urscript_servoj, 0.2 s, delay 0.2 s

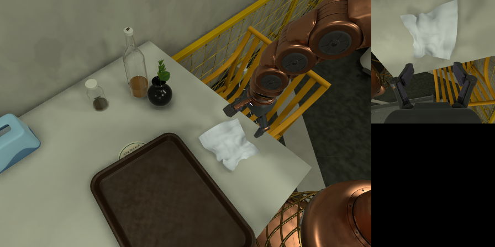R joints -13 6 13 29 -32 17 -50, 472 41 112, 0 0 -100, 97 -24 0, 88. Torso joints 505. Camera 349 450 718, 35 -38 -86, -70 -71 4
servoj([-0.2241, 0.0969, 0.2250, 0.4975, -0.5544, 0.3023, -0.8748])
rq_move(22)
set_torso([0.505])

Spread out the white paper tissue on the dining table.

servoj([-0.2607, 0.0996, 0.2112, 0.5116, -0.5489, 0.2817, -0.8683])
rq_move(148)
